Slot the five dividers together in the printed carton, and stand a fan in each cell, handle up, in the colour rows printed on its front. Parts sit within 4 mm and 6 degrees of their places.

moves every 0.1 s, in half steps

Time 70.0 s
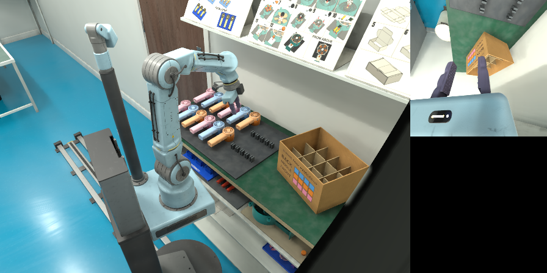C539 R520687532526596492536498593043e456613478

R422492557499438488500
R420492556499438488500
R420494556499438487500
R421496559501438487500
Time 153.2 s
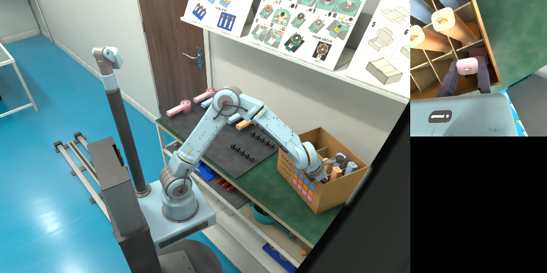C539 R600732458556582511522498402035e510653490

R502496501499492502500
R502496501500490500500
R502496501502490501500
R502496501
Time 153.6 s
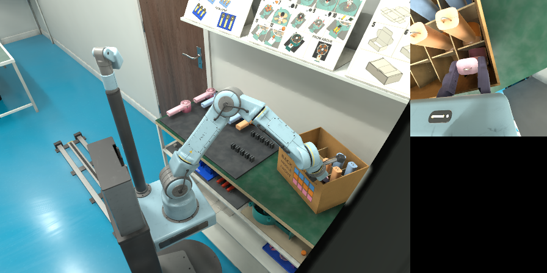C539 R601731458554583515529498404035e510653489

R502498501500498500500
R500500500
hold
hold
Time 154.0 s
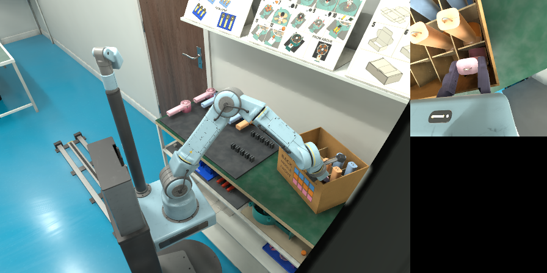C539 R601731458554583515530498405035e511653488

hold
R499500502
hold
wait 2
R501506498502500501500
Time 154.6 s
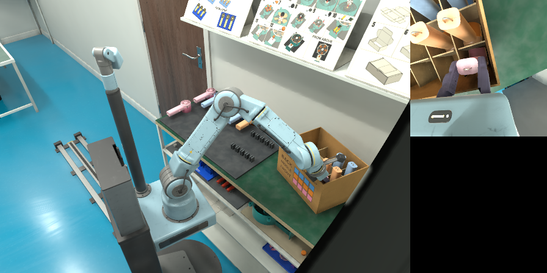C539 R601731459554583515530498405035e510653489

R499510497504500500500
hold
R498502499500502500500
R497502501497510501500
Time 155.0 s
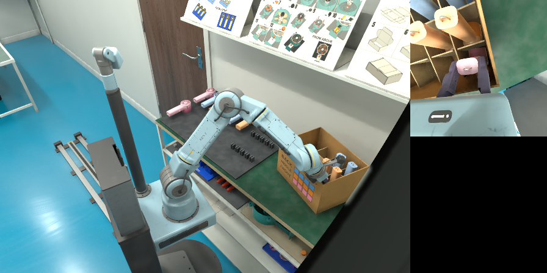C539 R601732458555582515528499404035e511653488

R497502501497516501500
R497502501
R499502502500504500500
hold
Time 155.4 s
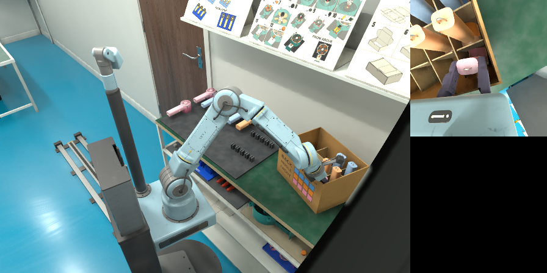C539 R600732458556582511521499402035e510653490

hold
R500502500499500502514
R500502500500500500506
hold
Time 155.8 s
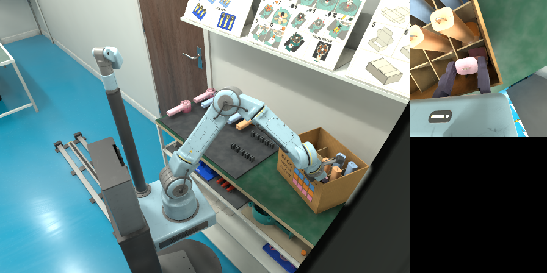C539 R600733459556582511521498402041e510653491

hold
hold
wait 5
R495484498
R486466498499498502500
